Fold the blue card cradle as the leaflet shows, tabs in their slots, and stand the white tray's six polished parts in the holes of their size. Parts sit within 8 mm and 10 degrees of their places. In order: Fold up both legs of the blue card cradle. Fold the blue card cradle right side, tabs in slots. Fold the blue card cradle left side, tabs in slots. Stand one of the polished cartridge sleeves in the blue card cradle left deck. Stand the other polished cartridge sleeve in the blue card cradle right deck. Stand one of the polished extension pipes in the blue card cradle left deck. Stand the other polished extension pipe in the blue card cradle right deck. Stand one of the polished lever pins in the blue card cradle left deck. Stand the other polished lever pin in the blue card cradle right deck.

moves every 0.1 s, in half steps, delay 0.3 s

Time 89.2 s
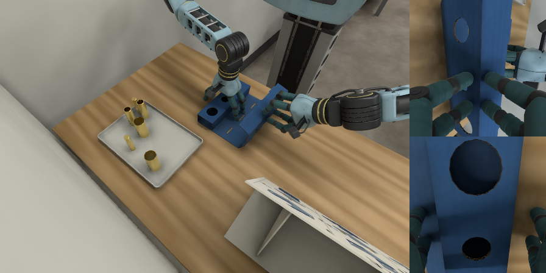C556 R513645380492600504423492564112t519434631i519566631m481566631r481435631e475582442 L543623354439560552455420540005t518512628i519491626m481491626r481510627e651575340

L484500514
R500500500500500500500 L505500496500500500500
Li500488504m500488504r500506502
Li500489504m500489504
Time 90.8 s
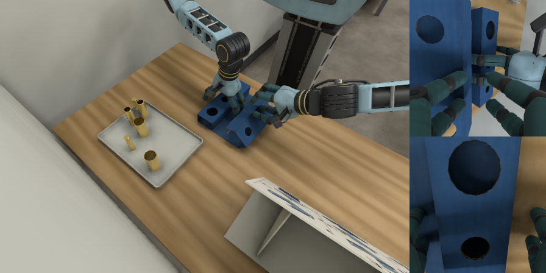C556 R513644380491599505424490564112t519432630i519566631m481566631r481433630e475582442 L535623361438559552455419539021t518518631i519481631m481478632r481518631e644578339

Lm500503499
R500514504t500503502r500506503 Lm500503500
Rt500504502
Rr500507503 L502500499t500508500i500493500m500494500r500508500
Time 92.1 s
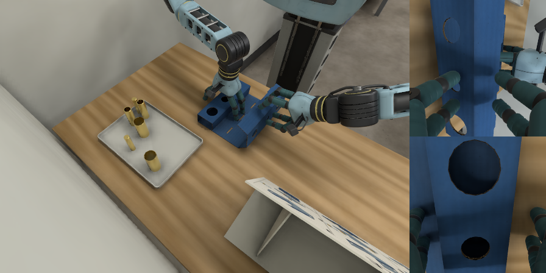C556 R513644380492600505423491564112t519433631i519566631m481566631r481433631e475582442 L544622353438560551455420540037t518526631i519473631m481471631r481526631e651575341

L520546484489500487500
L508534493m500501500
L501516497496500495500
Rr500508503
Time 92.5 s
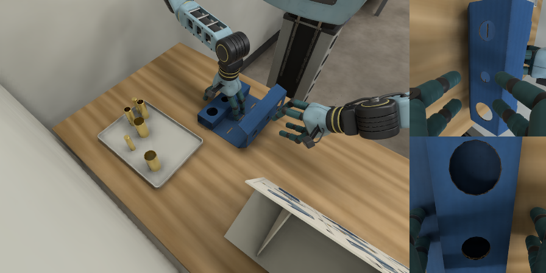C556 R513644380492600505423491564112t519434631i519566631m481566631r481433631e475582442 L553627346442565549451424543037t518526631i519474631m481473631r481526631e655573342

hold
hold
hold
hold
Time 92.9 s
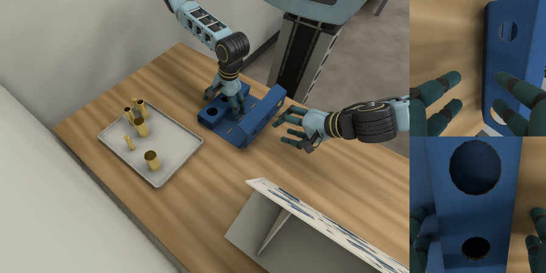C556 R513644380492600505423491564112t519434631i519566631m481566631r481433631e475582442 L554631345444569547448427545037t518526631i519474631m481474631r481526631e654574342

L499500503
hold
Rr500509503
Rt500504502
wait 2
L497498503
L490496508499500498500
L484492514
L477490519497500497500
L472490523
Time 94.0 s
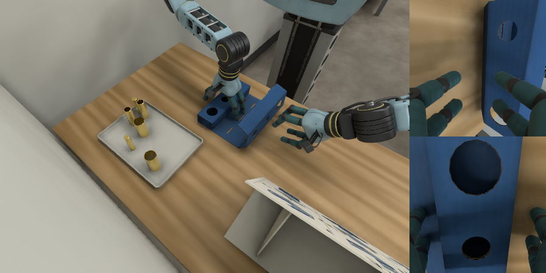C556 R513644380492600505423491564112t519434631i519566631m481566631r481434631e475582442 L554631346444569546448428545037t518526631i519474631m481474631r481526631e654574342

L470492528497500497500
Rt501503502 L469498531
L468506529
Rr500509503 L472514527499500498500
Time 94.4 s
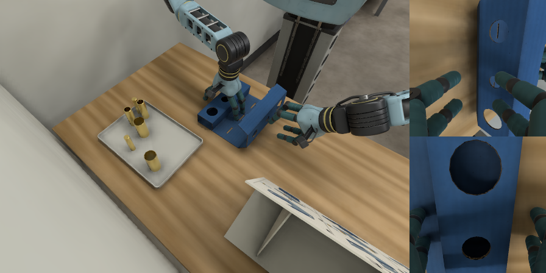C556 R513644380492600505423491564112t519434631i519566631m481566631r481434631e475582442 L550630348445570546447429546037t518526631i519474631m481474631r481526631e652574341

L479512518
Rt500504501 Lr500501500
hold
Rt500504500
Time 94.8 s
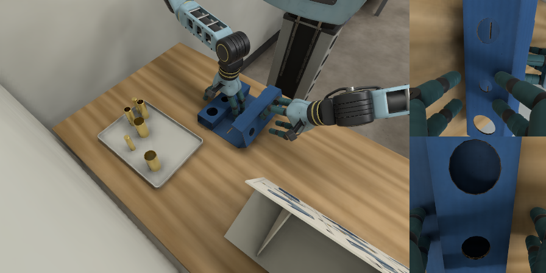C556 R513644380491600504424491564112t519434632i519566631m481566631r481434631e475582442 L545630353446571545446430547036t518526631i519474631m481474631r481525631e648576340

Rr500509503
Rt500503501
L495506504
L490516508497500499500
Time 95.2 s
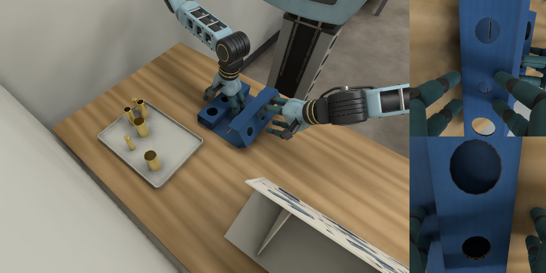C556 R513644380491600504423491564112t519434631i519566631m481566631r481434631e475582442 L544631354446571545446430547036t518526631i519474631m481474631r481526631e647577339

L487524511496500495500t501500500
L488530509493500492500
L490528508490500489500e476502492
L492524507490500489500
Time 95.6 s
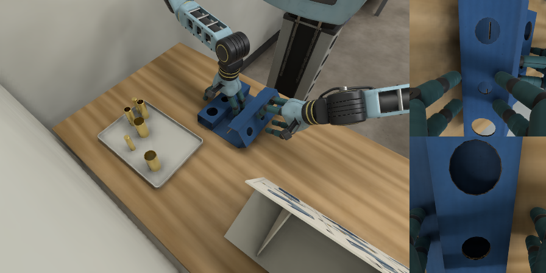C556 R513644380492600505423491564112t519434631i519566631m481566631r481434631e475582442 L543632354446572545446430547037t518526631i519474631m481474631r481526631e646578339

L491514510489500487500t499499500
Rr500510504 L486502514489500487500t499498499i500504499m500504499r500496499
L486492514490500489500t499494499i500509498m500509498r500491498
Lt500492498i500513497m500513497r500487497
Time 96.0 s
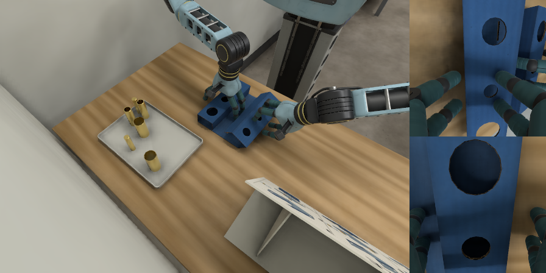C556 R513644380492600505423491564112t519434631i519566631m481566631r481434631e475582442 L542637355450576542443435550037t519527631i519474631m481474631r481527631e643578338

L494496507t500495499i500510498m500510498r500492498
Lt501500500i500505499m500505499r500497500
L497498503t500507502i500494501m500494501r500508502
Li500493501m500493501r500510502
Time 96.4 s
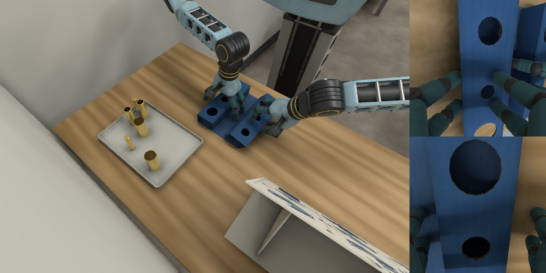C556 R513644380492600505423491564112t519434631i519566631m481566631r481434631e475582442 L540637357455581537439442553028t518521630i519477630m481477630r481521630e639578337

Li500493501m500493501r500511502
Li500498501m500498501r500508502
Lr500502501
Li500501500m500501500r500498500
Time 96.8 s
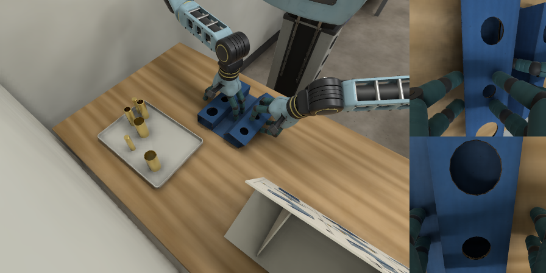C556 R513644380492600505423491564112t519434631i519566631m481566631r481434631e475582442 L540636357456581537439442554033t519525631i519475631m481475631r481523630e639578337

L497496503503500503500r500496499
L495490504504500505500
Rt500502501 L490490508503500503500m500501500
L487490511499500498500
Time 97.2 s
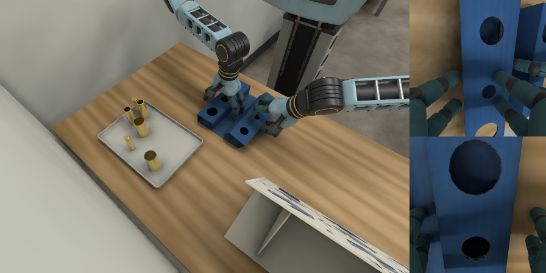C556 R513644380492600505423491564112t519434631i519566631m481566631r481434631e475582442 L540636357455581537439442554036t518526631i519473631m481473631r481529632e639578337

L485492512496500495500i500502499
Rr500510503 L486494514496500495500i500504499m500504499
L489496510497500497500
Rt499502501 Li500507499m500507498
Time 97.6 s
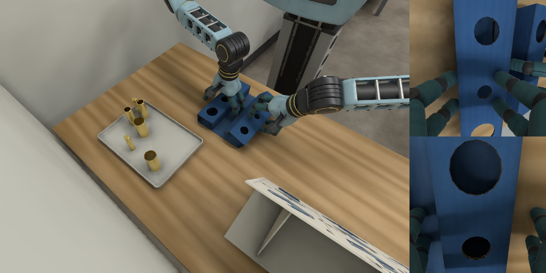C556 R513644380492600505423491564112t519434631i519566631m481566631r481434631e475582442 L538635358454581538439441553039t518526631i519470632m481470632r481526631e639578337

hold
Li500508499m500508498
Li500509498m500509498
Lt501500500
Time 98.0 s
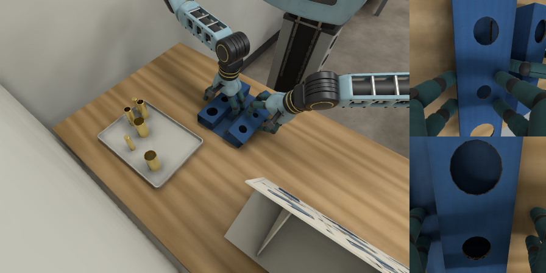C556 R513644380492600505423491564112t519434631i519566631m481566631r481434631e475582442 L537634359456582537438443554040t518526631i519470631m481470631r481526631e637578336

Li500510498m500510498
hold
Li500511498m500511498
hold
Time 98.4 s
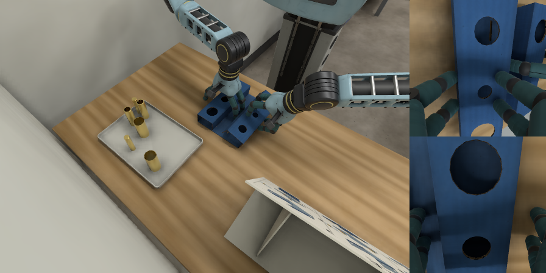C556 R513644380492600505423491564112t519434631i519566631m481566631r481434631e475582442 L537634359456582537438443554040t519527631i519471631m481471631r481527631e637578336

Li500511498m500511498r500499500
Rt499502500 Lt499499500
Li500511498m500511498r500498500
hold
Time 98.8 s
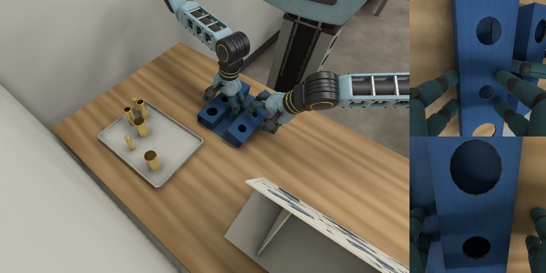C556 R513644380492600504423491564112t519434631i519566631m481566631r481434631e475582442 L537635359456582537438443554039t519527631i519472631m481472631r481527631e637578336

Rt500501500 Lt500498500
hold
Rt500501501
Rr500510504
